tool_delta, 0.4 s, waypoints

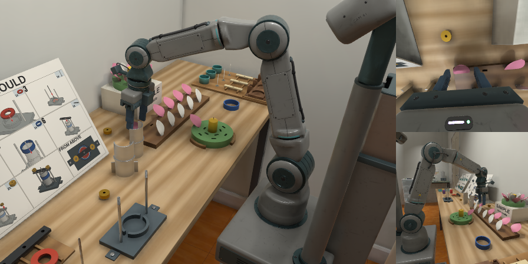R -153 591 1003, -8 100 4, 45 0 89, 57. Camera 649, 3 52 85, 100 -6 0

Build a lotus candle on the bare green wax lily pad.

R501496521500500500497
